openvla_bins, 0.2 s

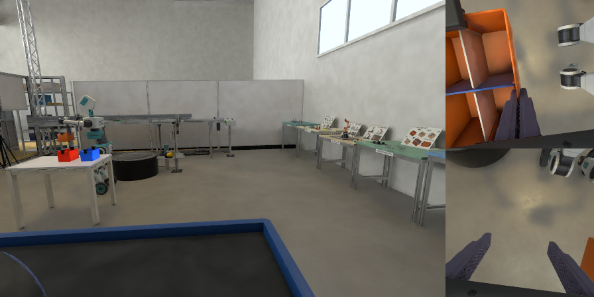R -2462 -311 3966, 1 98 18, 13 18 -98, 100. L -2422 -216 3656, 2 98 19, 99 -4 11, 2. Base. Camera 596, -1 -98 -19

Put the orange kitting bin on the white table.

128 128 128 128 128 128 199 128 128 128 128 128 128 0 152 128 128
